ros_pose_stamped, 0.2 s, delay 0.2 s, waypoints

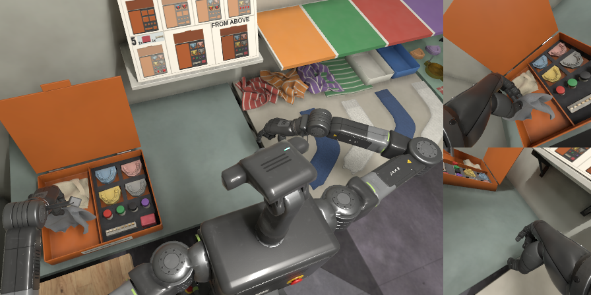R 366 -209 938, -1 17 -98, 76 64 11, 28, tips 15 17 124, 15 76 126, 6 43 74, -10 40 66, -22 40 59. L 327 493 975, -9 1 -100, -100 3 9, 1, tips 14 -41 123, 21 -56 125, 5 -56 125, -13 -51 122, -28 -52 109. Base. Camera -114 215 1901, 46 -23 -86, -34 -94 7
right_pose: {position: {x: 0.3660, y: -0.2094, z: 0.9379}, orientation: {x: -0.417, y: -0.905, z: -0.078, w: 0.040}}
right_gripper: {position: 0.0278}
right_thumb: {thumb_x: 0.0146, thumb_y: 0.0171, thumb_z: 0.1240}
right_index: {index_x: 0.0155, index_y: 0.0763, index_z: 0.1256}
right_middle: {middle_x: 0.0059, middle_y: 0.0434, middle_z: 0.0744}
right_ring: {ring_x: -0.0099, ring_y: 0.0401, ring_z: 0.0657}
right_little: {little_x: -0.0217, little_y: 0.0396, little_z: 0.0590}
left_pose: {position: {x: 0.3267, y: 0.4925, z: 0.9753}, orientation: {x: 0.697, y: -0.716, z: -0.033, w: 0.029}}
left_gripper: {position: 0.0006}
left_thumb: {thumb_x: 0.0140, thumb_y: -0.0405, thumb_z: 0.1230}
left_index: {index_x: 0.0214, index_y: -0.0558, index_z: 0.1250}
left_middle: {middle_x: 0.0045, middle_y: -0.0564, middle_z: 0.1250}
left_ring: {ring_x: -0.0129, ring_y: -0.0507, ring_z: 0.1216}
left_little: {little_x: -0.0277, little_y: -0.0523, little_z: 0.1091}
base: {forward: 0.0000, left: 0.0000, turn_left: 0.000}

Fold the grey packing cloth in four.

right_pose: {position: {x: 0.3665, y: -0.2094, z: 0.9377}, orientation: {x: -0.420, y: -0.903, z: -0.076, w: 0.041}}
right_gripper: {position: 0.0268}
right_index: {index_x: 0.0151, index_y: 0.0761, index_z: 0.1255}
right_middle: {middle_x: 0.0057, middle_y: 0.0438, middle_z: 0.0740}
right_ring: {ring_x: -0.0100, ring_y: 0.0410, ring_z: 0.0649}
right_little: {little_x: -0.0212, little_y: 0.0398, little_z: 0.0586}
left_pose: {position: {x: 0.3228, y: 0.4695, z: 1.0273}, orientation: {x: 0.659, y: -0.752, z: 0.005, w: -0.004}}
left_gripper: {position: 0.0000}
left_thumb: {thumb_x: 0.0169, thumb_y: -0.0554, thumb_z: 0.1170}
left_index: {index_x: 0.0206, index_y: -0.0466, index_z: 0.1216}
left_middle: {middle_x: 0.0046, middle_y: -0.0513, middle_z: 0.1227}
left_ring: {ring_x: -0.0128, ring_y: -0.0514, ring_z: 0.1216}
left_little: {little_x: -0.0276, little_y: -0.0522, little_z: 0.1091}
base: {forward: -0.0006, left: 0.0000, turn_left: 0.000}
